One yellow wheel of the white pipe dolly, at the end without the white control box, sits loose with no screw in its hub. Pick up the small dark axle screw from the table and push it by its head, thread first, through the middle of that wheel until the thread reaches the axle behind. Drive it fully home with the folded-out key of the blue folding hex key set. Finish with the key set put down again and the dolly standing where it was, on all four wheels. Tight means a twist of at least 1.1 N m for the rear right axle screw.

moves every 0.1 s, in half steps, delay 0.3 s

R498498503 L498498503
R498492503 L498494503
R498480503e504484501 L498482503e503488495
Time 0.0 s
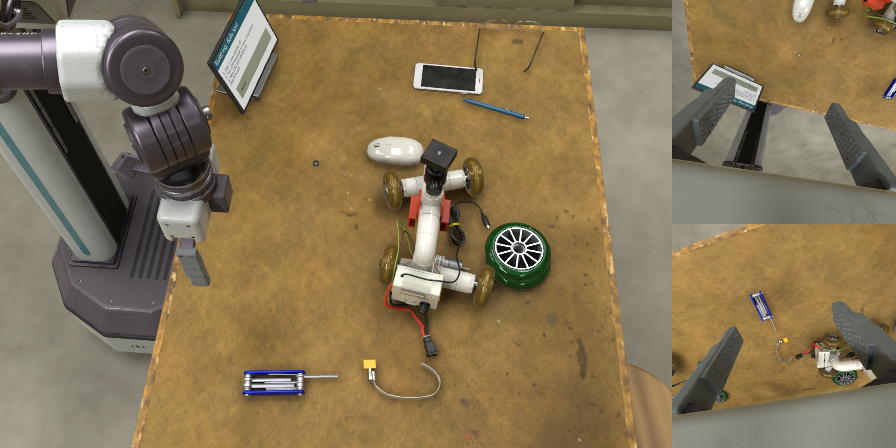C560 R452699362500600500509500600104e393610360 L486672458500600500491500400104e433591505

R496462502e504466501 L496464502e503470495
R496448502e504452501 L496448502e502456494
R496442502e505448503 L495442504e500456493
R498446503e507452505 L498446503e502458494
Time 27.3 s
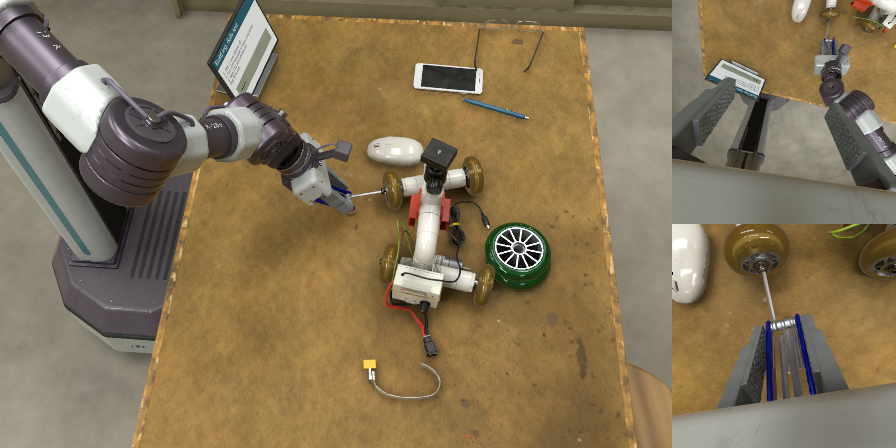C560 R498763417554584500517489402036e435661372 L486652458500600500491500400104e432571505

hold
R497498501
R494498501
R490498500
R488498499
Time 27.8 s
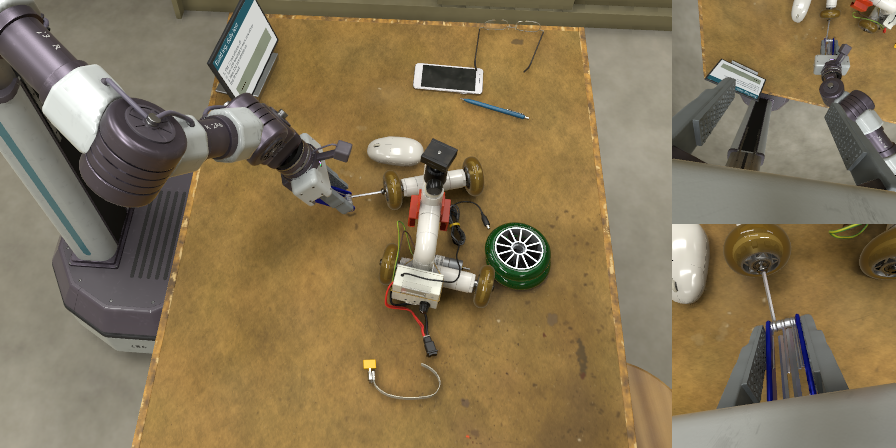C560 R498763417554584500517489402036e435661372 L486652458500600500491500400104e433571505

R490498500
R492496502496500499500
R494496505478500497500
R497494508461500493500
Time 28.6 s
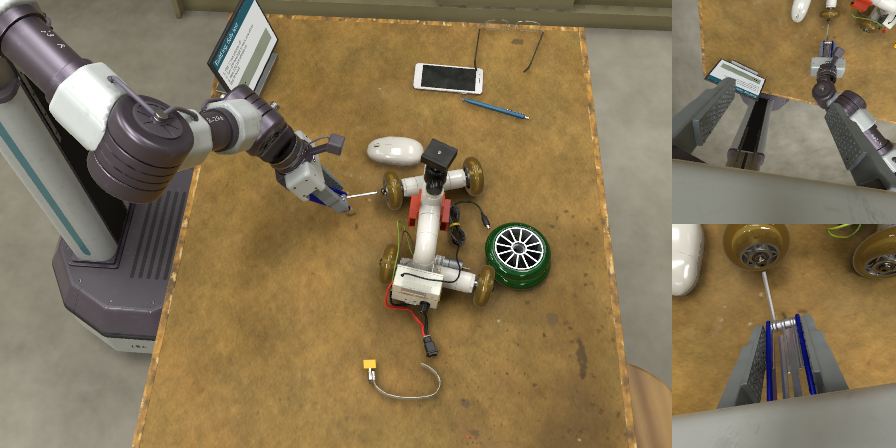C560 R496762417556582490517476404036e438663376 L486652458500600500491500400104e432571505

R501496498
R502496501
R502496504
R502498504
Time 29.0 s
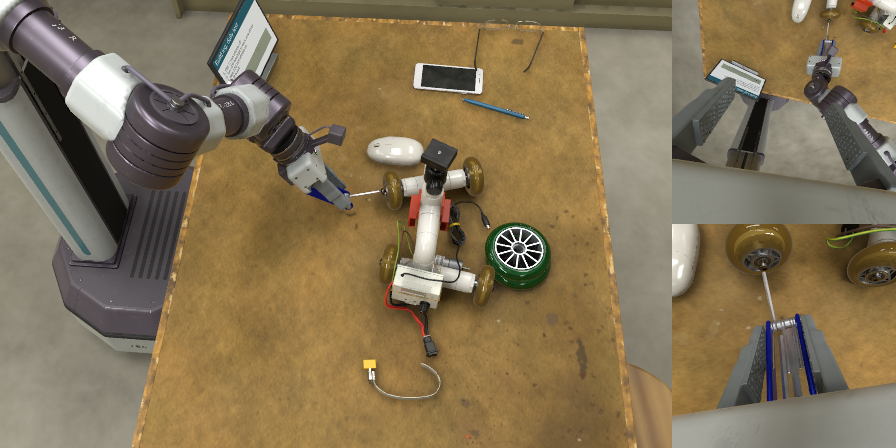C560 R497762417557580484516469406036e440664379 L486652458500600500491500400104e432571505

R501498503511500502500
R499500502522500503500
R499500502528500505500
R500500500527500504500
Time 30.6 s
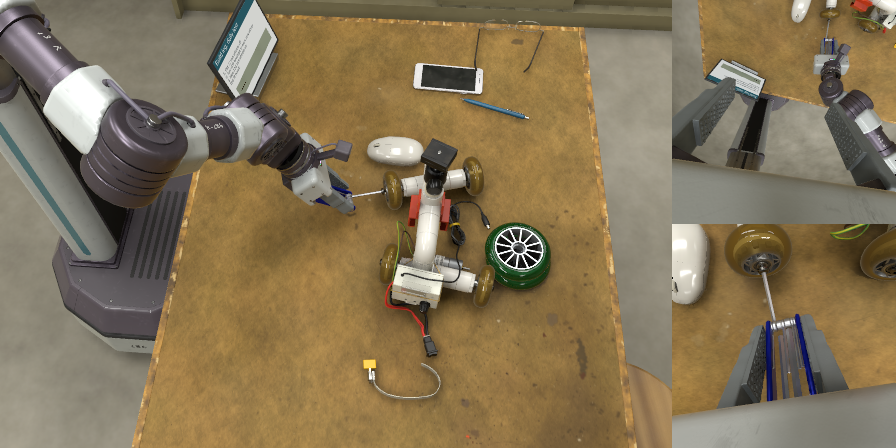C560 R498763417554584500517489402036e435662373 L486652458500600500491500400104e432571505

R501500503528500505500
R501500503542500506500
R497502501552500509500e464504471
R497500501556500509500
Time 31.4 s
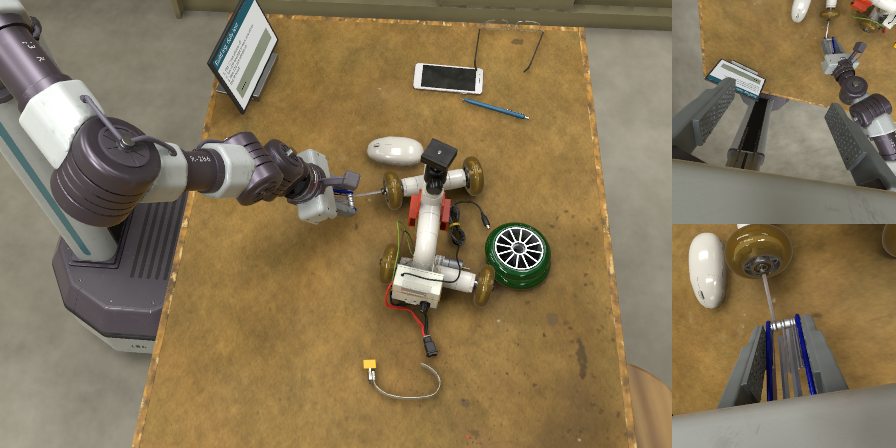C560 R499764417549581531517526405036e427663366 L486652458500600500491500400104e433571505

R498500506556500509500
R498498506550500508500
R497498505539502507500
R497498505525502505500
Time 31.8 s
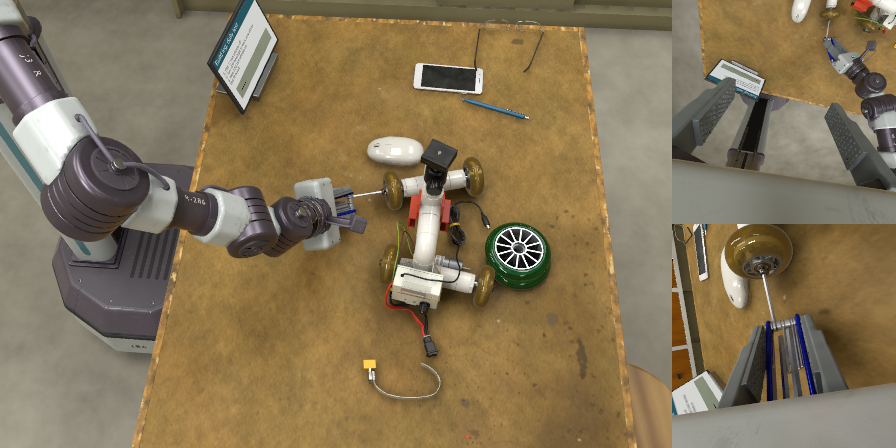C560 R499765418543565563513565425036e422671366 L486652458500600500491500400104e433571506

R492498504
R489498502500500500500
R486498500496500499500
R487496498493500500500
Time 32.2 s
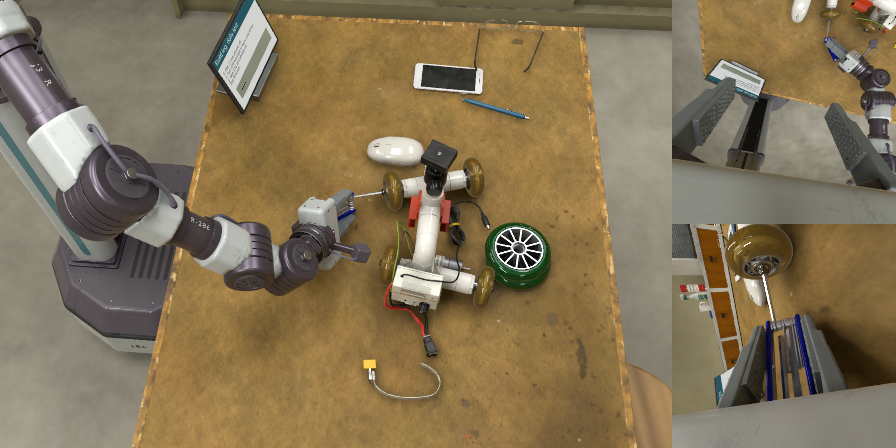C560 R499765418541546579509584446036e421682372 L486652458500600500491500400104e433571506

R488496499482500498500
R493496500466498494500
R496496499442500489500
R497492498422500486500
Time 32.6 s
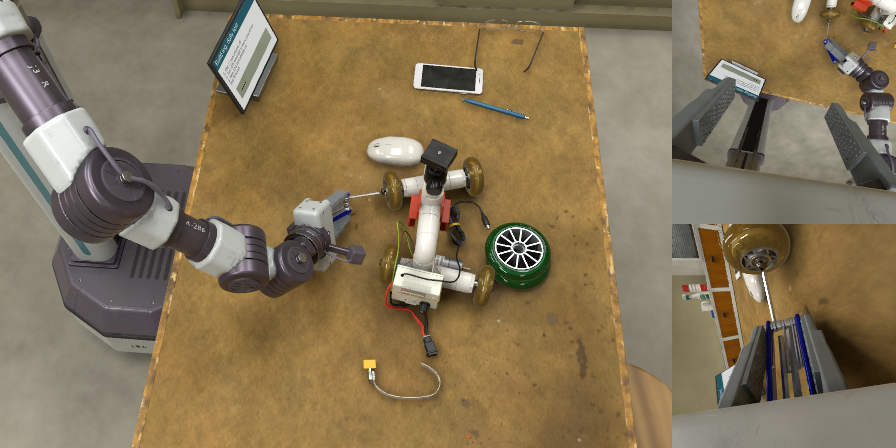C560 R496765418541547578509583445036e420681371 L486652458500600500491500400104e433571505

R494490498409500484500
R495490497404498485500e550448515
R497492498401500486500e575470546
R499492497398500483500e595494581
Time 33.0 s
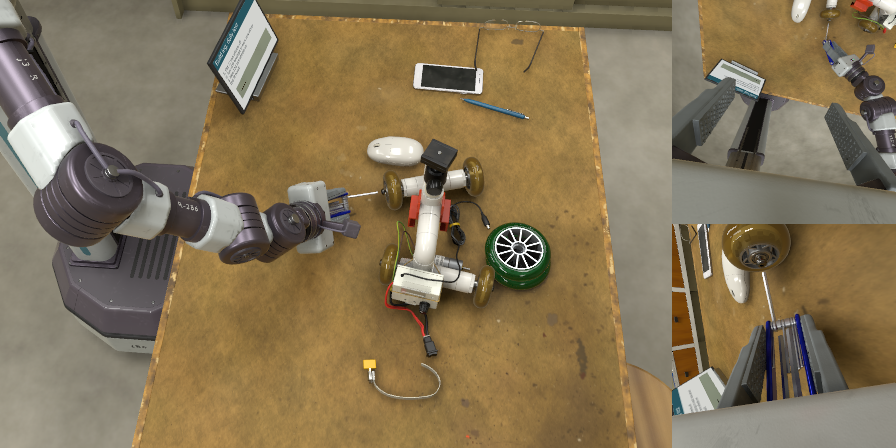C560 R496765418545569557514557419036e420669364 L486652458500600500491500400104e433571506

R500490500403500482500e597520610
R501488503412500484500e581554623
R504488505419500484500e539606624
R503488507422502483500e492654623
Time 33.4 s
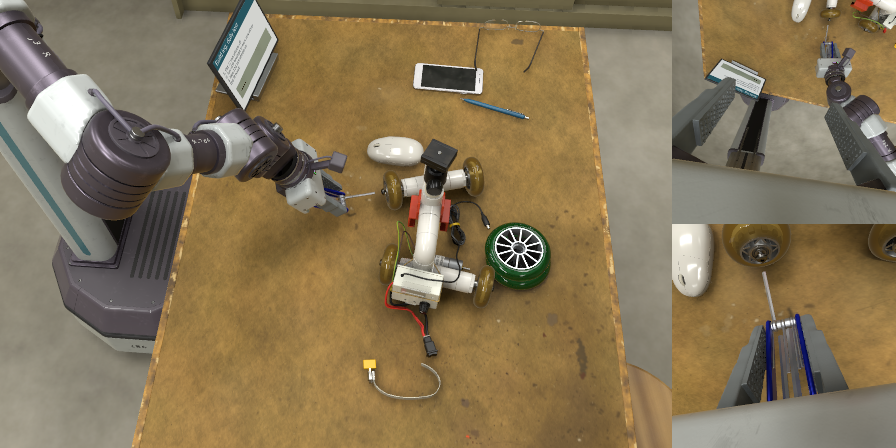C560 R495763416553584502517492402036e433662371 L486652458500600500491500400104e432571505

R499492509422502483500e456670622
R492498509427502487500e451632607
R488500507439502490500e471576582
R492496504461502493500e494528552
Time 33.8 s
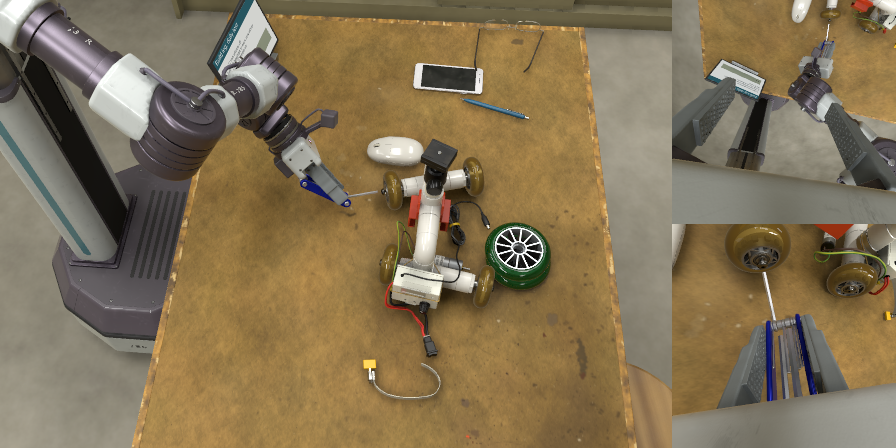C560 R497761417563566458514438423036e441680393 L486652458500600500491500400104e432571505

R495500504482502498500e504506527
hold
R494500501500500500500
hold
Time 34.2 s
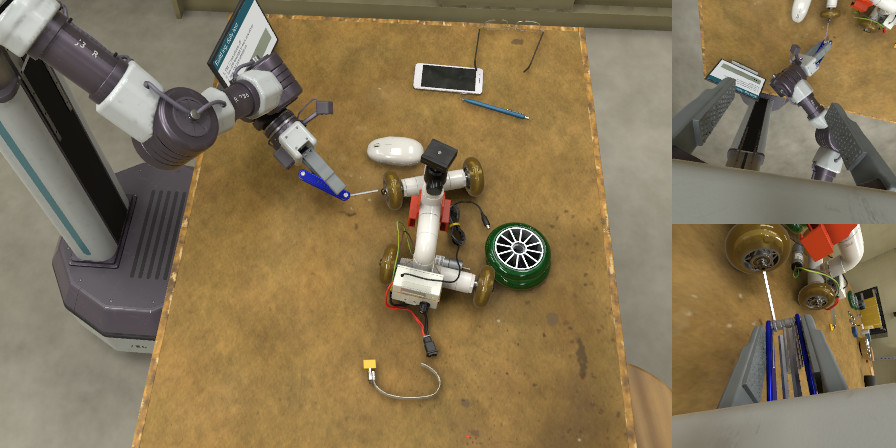C560 R496760418566539436508411455036e435698409 L486652458500600500491500400104e432571505

hold
R501496503
R504496501499502502500
R504496501
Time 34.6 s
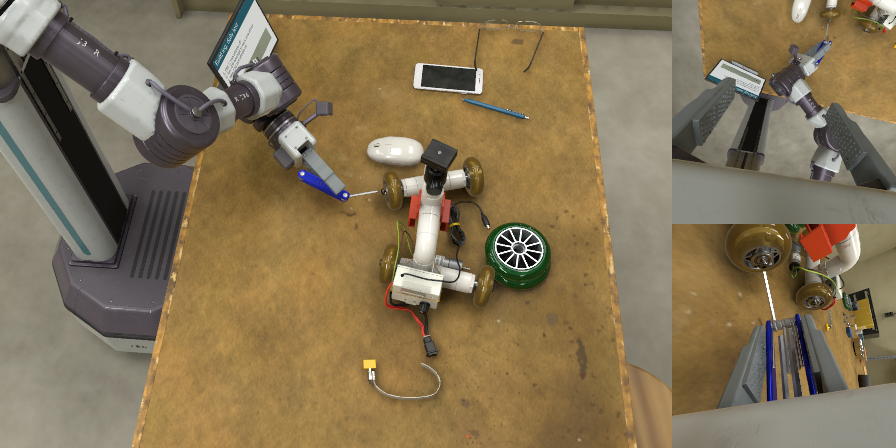C560 R496761418566537435508410457036e435698410 L486652458500600500491500400104e432571505

R503496499e508490498
R503496499e509490497
Re509492501
R501498503
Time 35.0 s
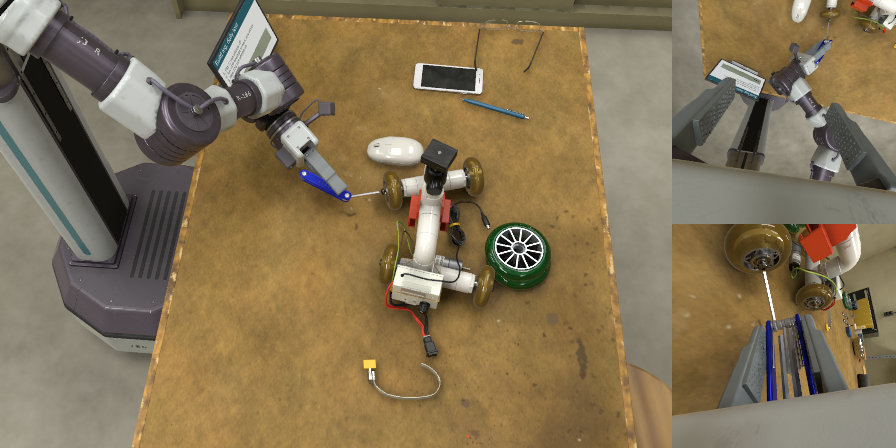C560 R497761418565537434508410457036e435698411 L486652458500600500491500400104e432571505

R502498504
hold
hold
hold
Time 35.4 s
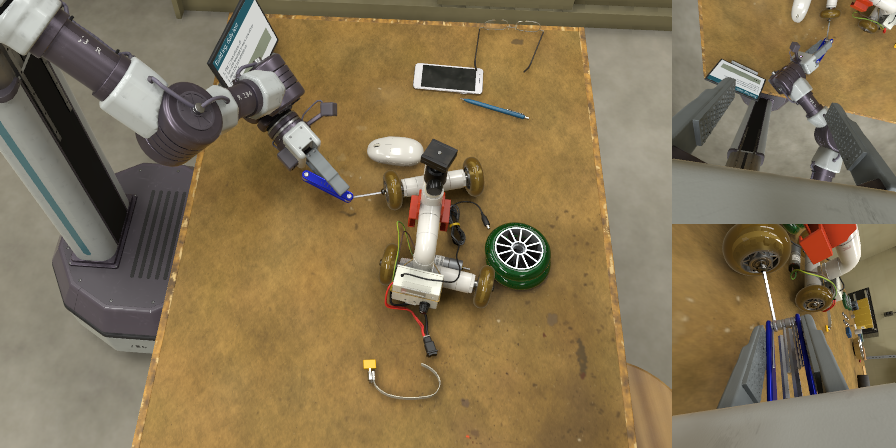C560 R498761417565537434508410457036e436697410 L486652458500600500491500400104e432571505

R496496502
R494496501
R490496500
R489496502
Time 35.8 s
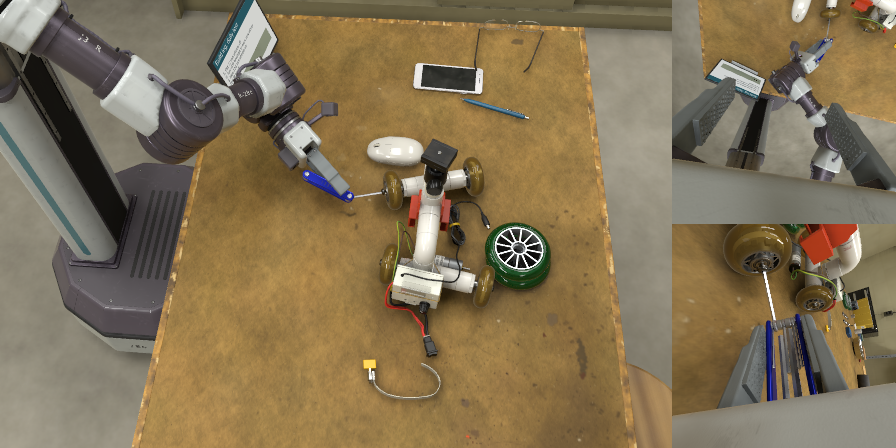C560 R498761417565537434508410457036e436697411 L486652458500600500491500400104e433571505

R489496502
hold
R495496504
R498498506
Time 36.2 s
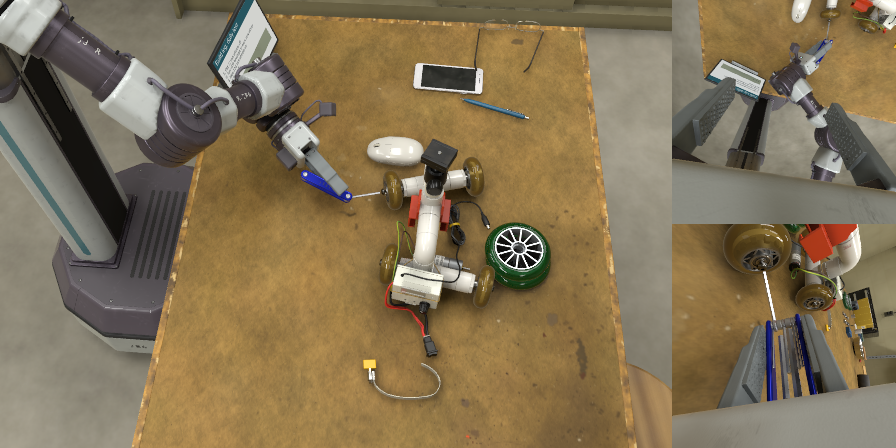C560 R497761417565538434508410457036e435698410 L486652458500600500491500400104e433571505

hold
R503496502
hold
R503496499
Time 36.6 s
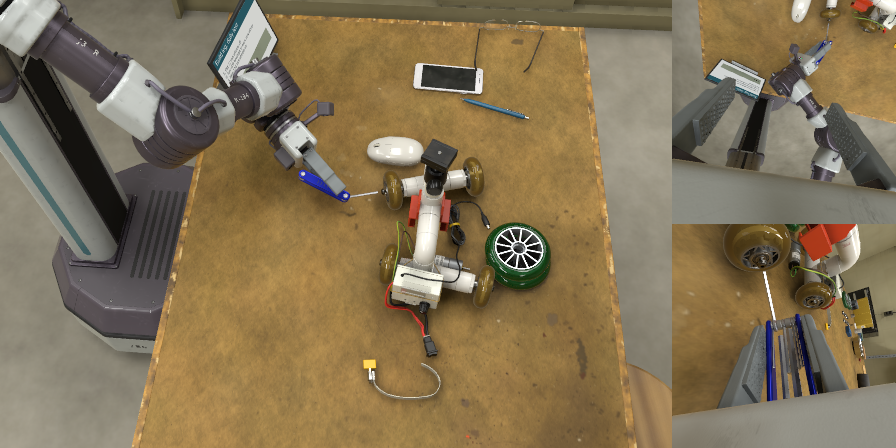C560 R496761418565538434508410457036e435698410 L486652458500600500491500400104e433571505

R502498501
R503496502
R502496504
R501496503
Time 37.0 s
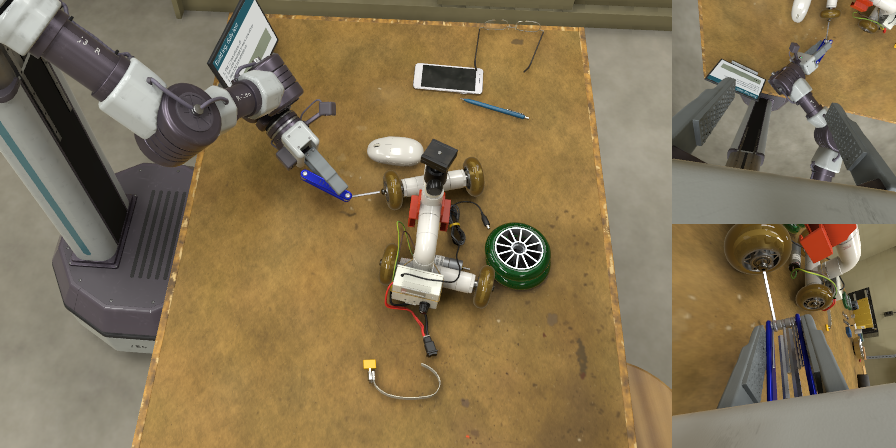C560 R497761417565538434508410457036e436697410 L486652458500600500491500400104e433571505

R501496503
hold
hold
R498498503
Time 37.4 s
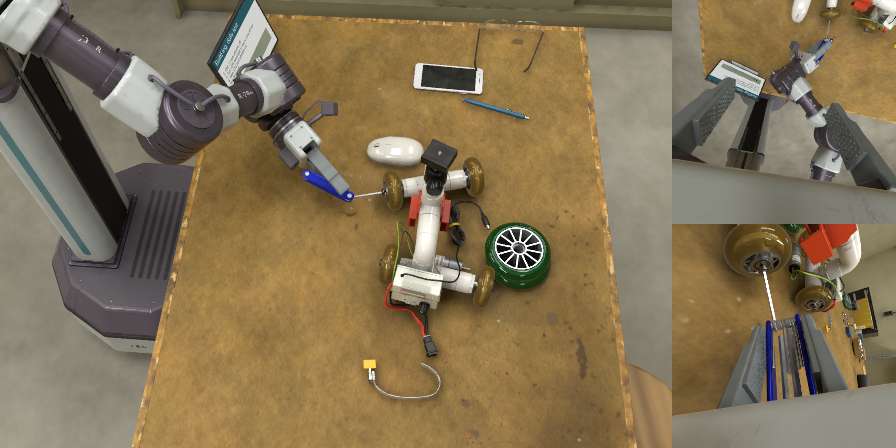C560 R498760417565538434508410457036e436697411 L486652458500600500491500400104e432571505

R494498501
R492496502
R488496499
hold
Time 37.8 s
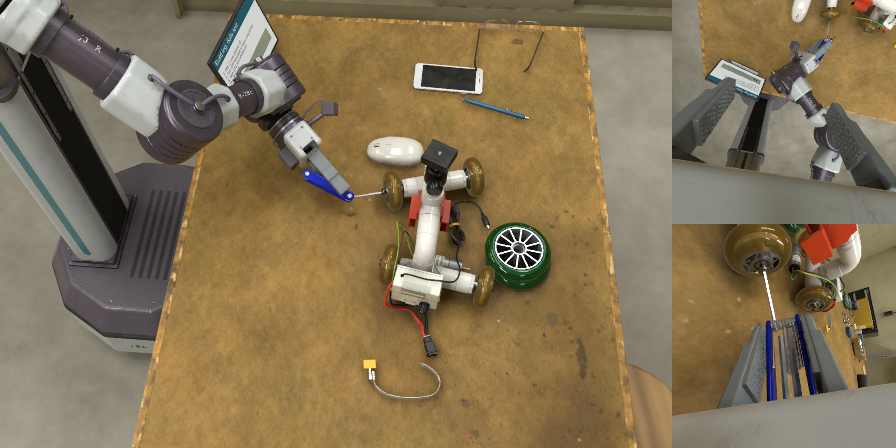C560 R498761417565538434508410457036e436697411 L486652458500600500491500400104e433571505

R492496502
hold
R498498503
hold
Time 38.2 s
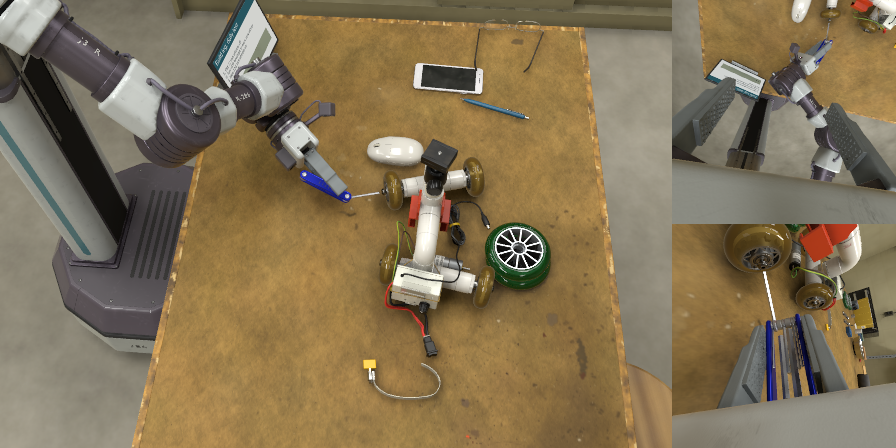C560 R497761417565538434508410457036e435698410 L486652458500600500491500400104e432571505

R501498503
R502496501
R504496501
hold
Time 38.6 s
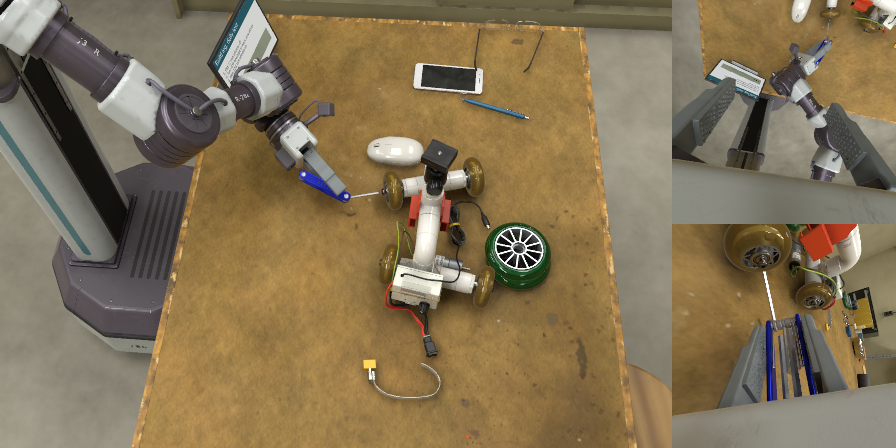C560 R496761417565537434508410457036e435698410 L486652458500600500491500400104e432571505

R502496501
R501496503
R502496504
hold
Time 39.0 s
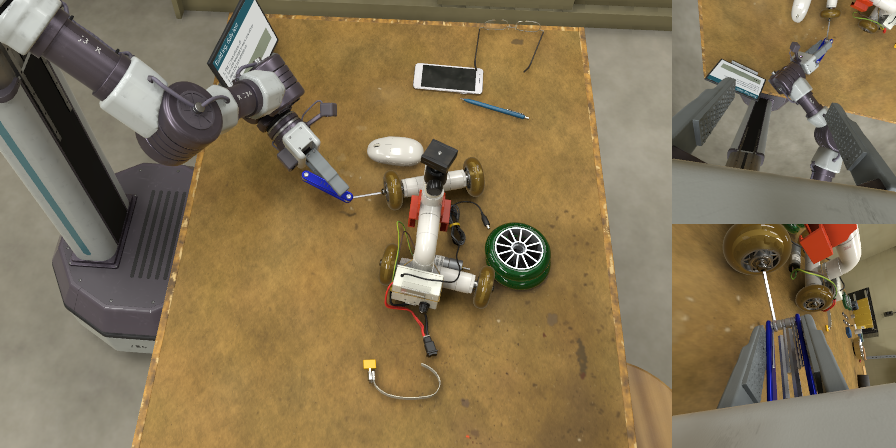C560 R498761417565537434508410457036e436697410 L486652458500600500491500400104e432571505

hold
hold
R497496501
R494496501
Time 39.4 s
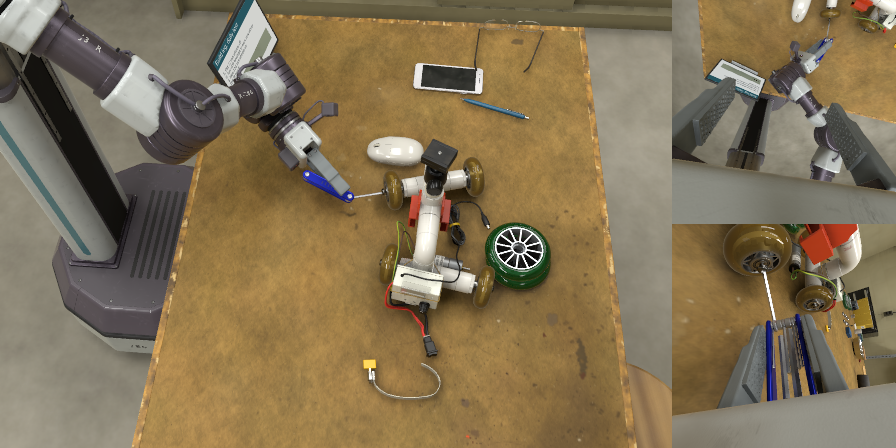C560 R498761417565537434508410457036e436697411 L486652458500600500491500400104e432571505

R490496500
R487498501
hold
R494496501
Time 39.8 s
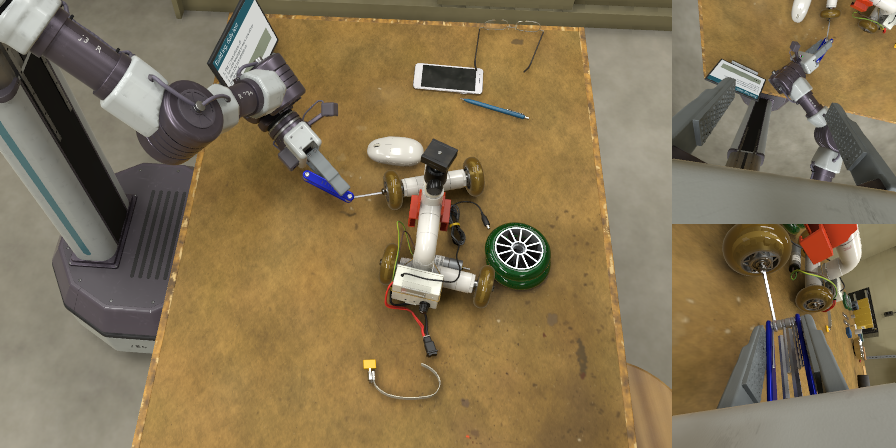C560 R498761417565538434508410457036e436697410 L486652458500600500491500400104e433571505

hold
hold
hold
R498496506
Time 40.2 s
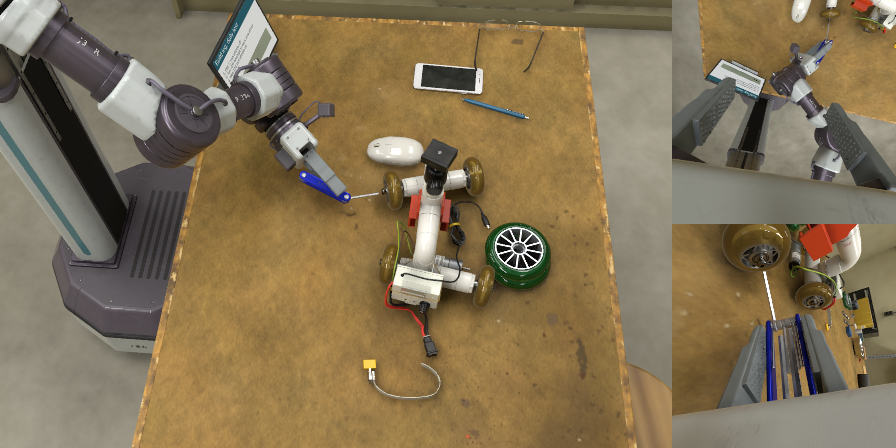C560 R496761417565537434508410457036e435698410 L486652458500600500491500400104e432571505

R499494509
R500496507
R501496503
R502496501
R503496502
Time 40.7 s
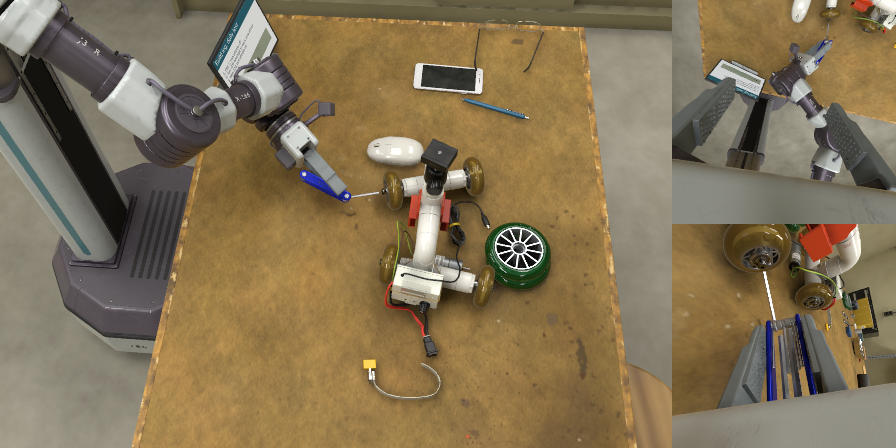C560 R497760418565538434508410457036e435698410 L486652458500600500491500400104e433571505

hold
R502498504
hold
R499496502
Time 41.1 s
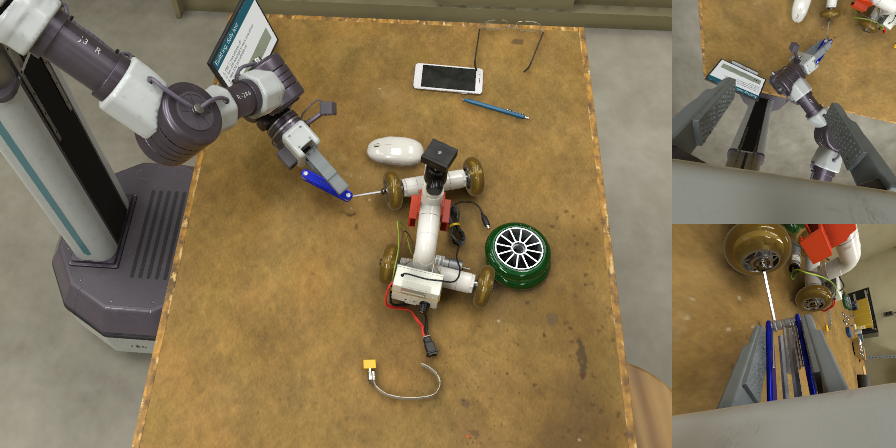C560 R497760418565537434508410457036e436697410 L486652458500600500491500400104e432571505

hold
hold
hold
hold
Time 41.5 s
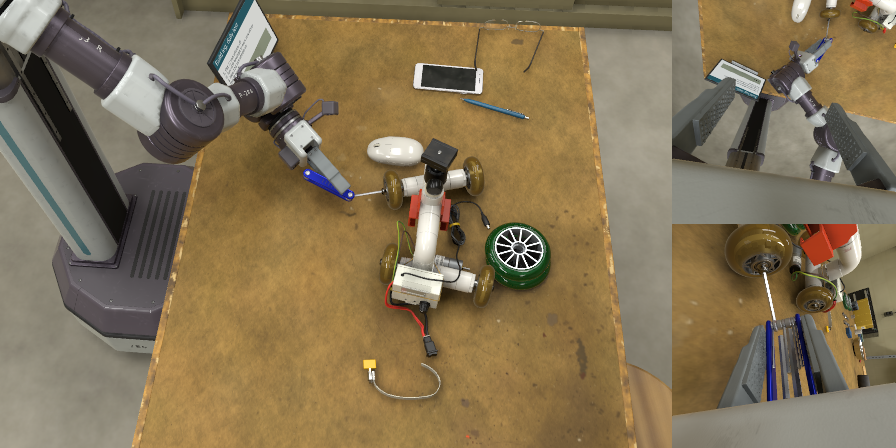C560 R498761418565537434508410457036e436697411 L486652458500600500491500400104e432571505

hold
R499496502507500500500
R501498503518500502500
R500498500531500504500
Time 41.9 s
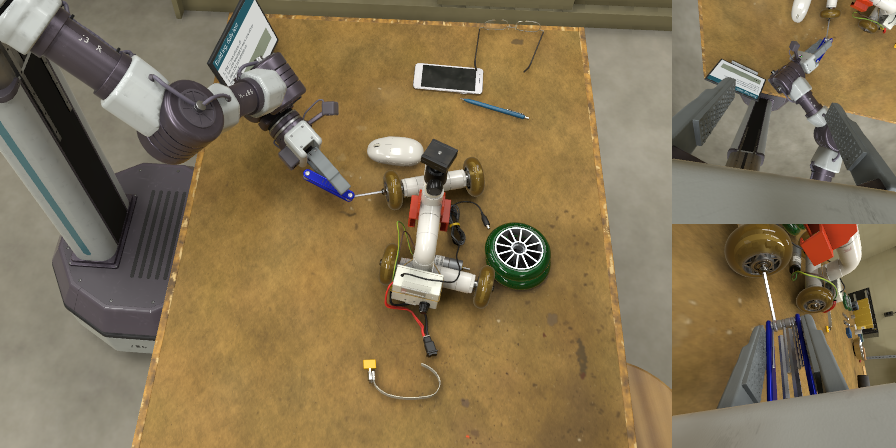C560 R498760418565538434508410457036e436697411 L486652458500600500491500400104e432571505

R501498498542500506500
R499498497549500509500
R499500497555502511500e517420418
R497502498558502511500
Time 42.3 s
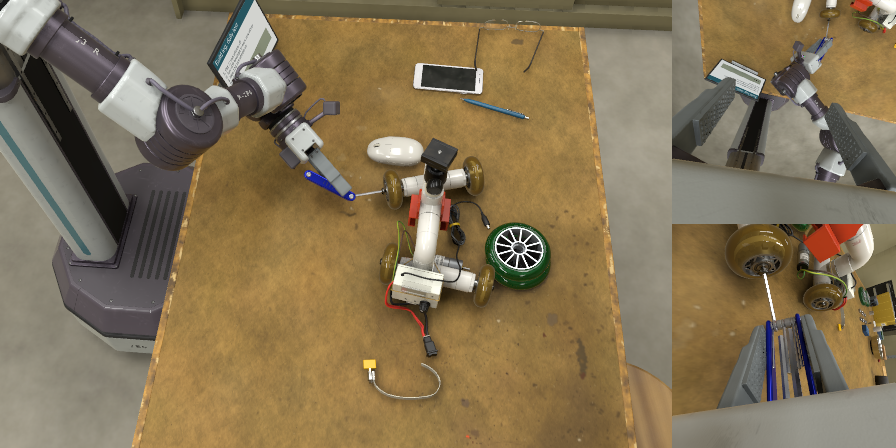C560 R498761418565549441510418444036e437694406 L486652458500600500491500400104e432571505

R496502499558500511500
R496502502560498512500
R498500503560498512500
R498500503560500512500
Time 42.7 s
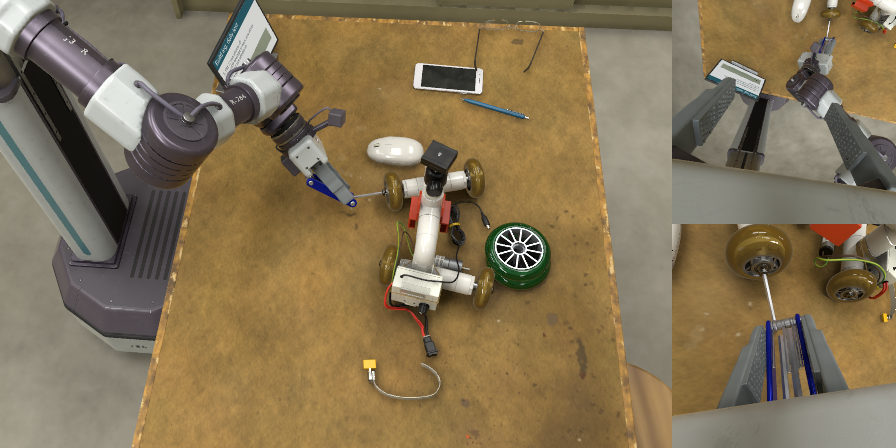C560 R499762417560571463514445417036e439681391 L486652458500600500491500400104e433571505

R499500502559500509500
R499500502559500509500
R499500502559500509500
R499500504558500508500
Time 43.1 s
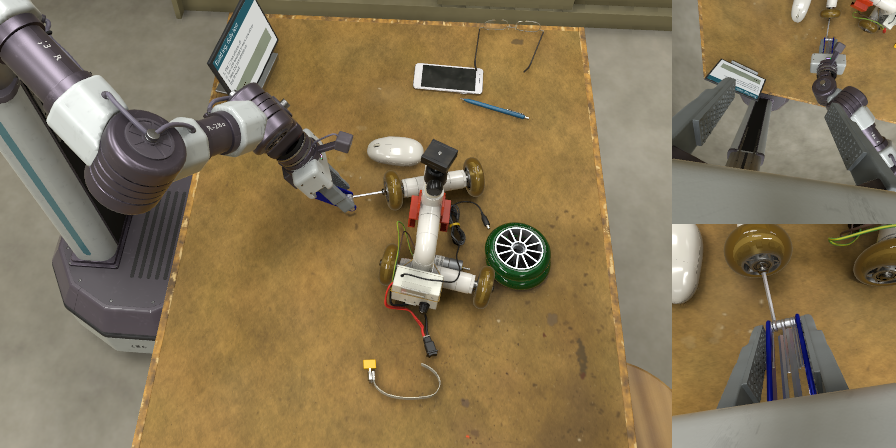C560 R498763417554584495517484403036e433669374 L486652458500600500491500400104e433571505

R499500504558500508500
R498500503556500509500
R499500502558500511500
R499500502558500511500
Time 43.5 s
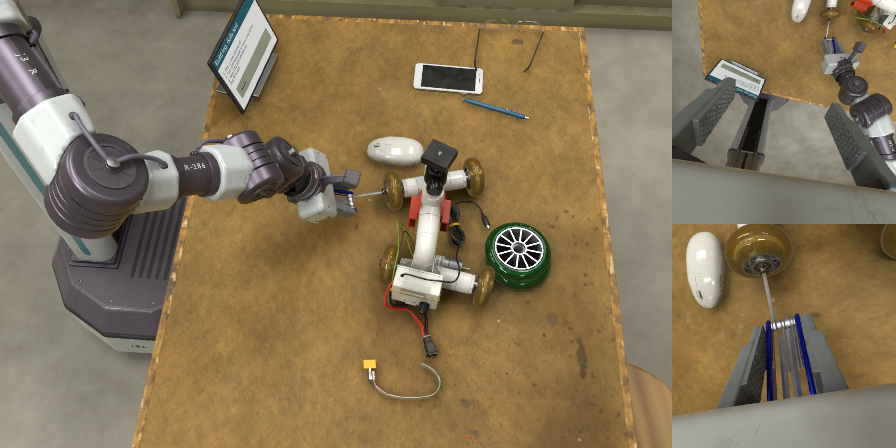C560 R499763417548582530517524404036e423668365 L486652458500600500491500400104e433571505

R498502503556500509500
R498500506552502509500
R498500506549502509500
R497498505537500506500
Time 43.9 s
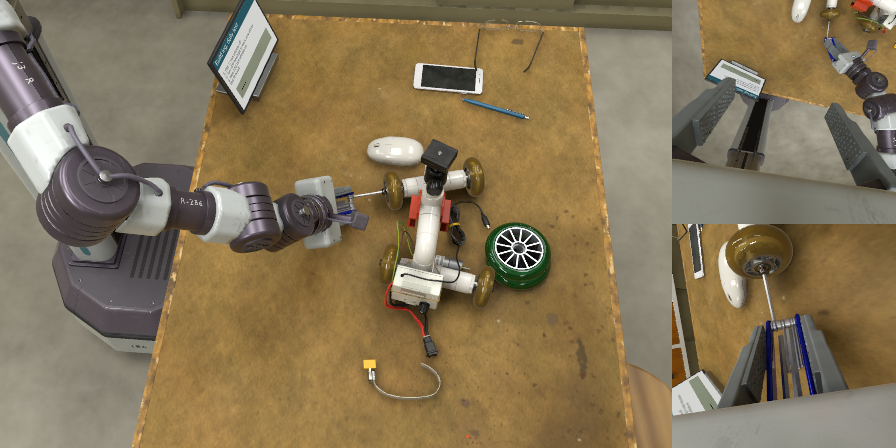C560 R499764417543570558514558420036e419673365 L486652458500600500491500400104e433571505

R495498504524500504500
R492498504
R489496502
R486496500496500499500
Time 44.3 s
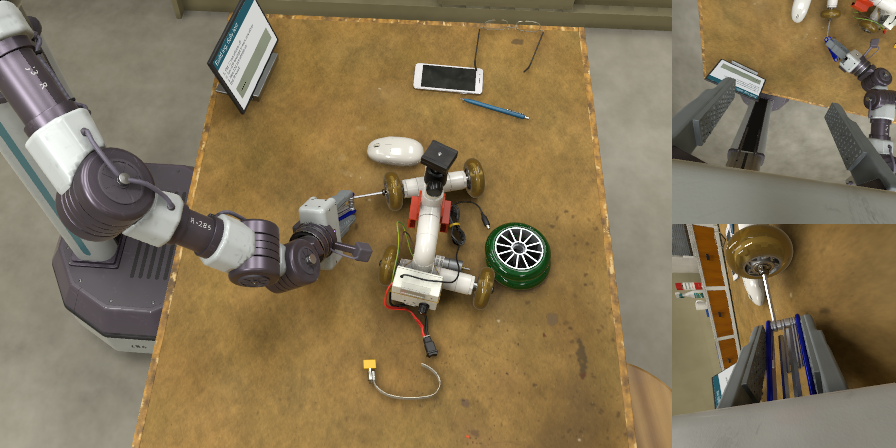C560 R499765418540548578510583445036e420683372 L486652458500600500491500400104e433571505

R487498498491500499500
R488498499481500496500
R490496500467500495500
R494492498444500491500
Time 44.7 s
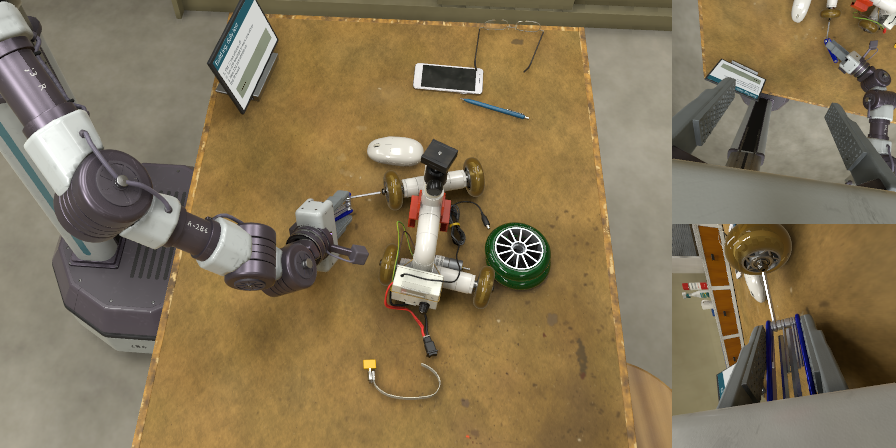C560 R497764418540547579509583445036e419684372 L486652458500600500491500400104e433571505

R496492499422500486500
R496490499409498484500
R497492498405500484500e540462508
R498492499403500482500
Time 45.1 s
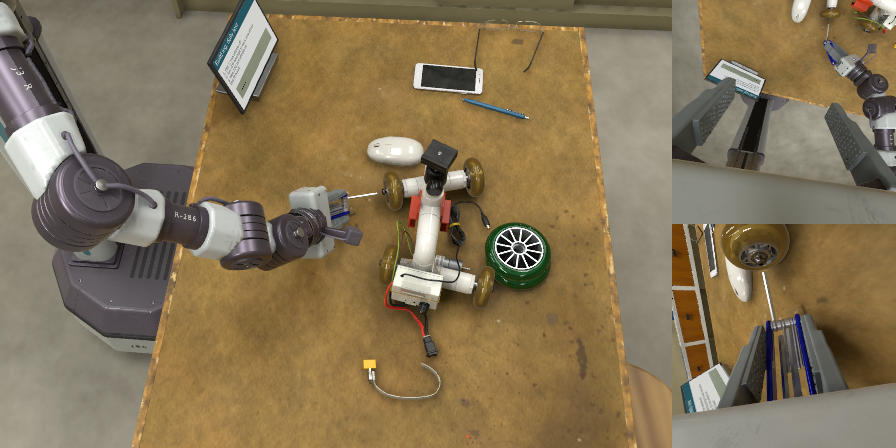C560 R496765417542562566512569428036e416676365 L486652458500600500491500400104e433571505

R498492499402500484500
R497490501398500483500
R503486502397500481500e577578632
R504486508398500479500e539630652
